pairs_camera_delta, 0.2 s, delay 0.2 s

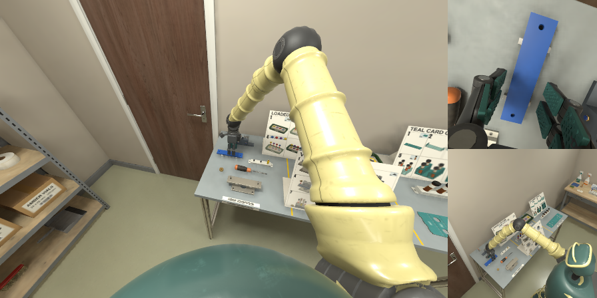R 57 3 1009, 0 73 69, 24 -67 71, 56. Camera 749, 0 -73 -68

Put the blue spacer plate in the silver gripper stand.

position x=+2 y=+20 z=+19 rotation rx=+0.2 ry=+0.0 rz=+0.0
